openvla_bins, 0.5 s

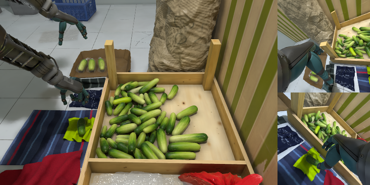R -278 39 946, -10 79 60, 97 -6 23, 60, tips 15 9 125, 24 84 126, 7 84 126, -10 40 66. L -299 -241 997, 2 78 63, -84 36 -41, 96, tips 15 12 123, 21 -106 124, 4 -106 125, -13 -107 122. Base. Camera 790, -3 -78 -63

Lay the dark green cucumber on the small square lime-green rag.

done
